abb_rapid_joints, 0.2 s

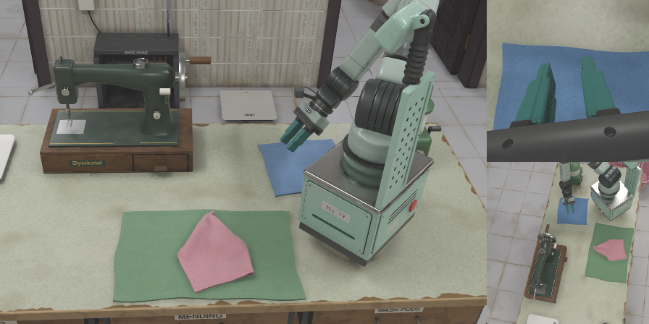R joints 74 60 35 134 35 13 31, 301 -106 889, 28 60 -75, 91 -42 0, 30. Camera -509 1120 1951, 49 -62 -61, -76 -65 5
MoveAbsJ [74.1,59.6,35.1,133.8,34.5,13.5,30.6], vmax, fine, tool0;
g_MoveTo 30.0;

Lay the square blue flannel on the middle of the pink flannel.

MoveAbsJ [72.8,64.2,36.5,133.0,35.5,8.9,30.1], vmax, fine, tool0;
